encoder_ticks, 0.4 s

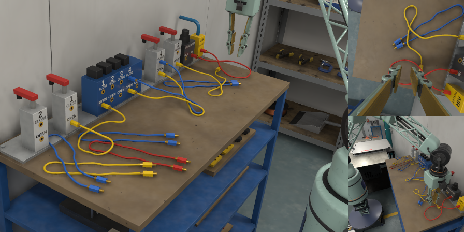R joints 44 47 78 0 56 41, 692 -631 118, 0 1 -100, 100 8 0, 29. Torso joints 128. Base. Camera -28 1145 823, 42 -77 -48, -85 -52 9
2545,2581,2935,2050,2680,2518,29,128,0,0,2048

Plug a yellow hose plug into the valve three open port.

2498,2611,2923,2047,2657,2533,29,128,0,0,2048
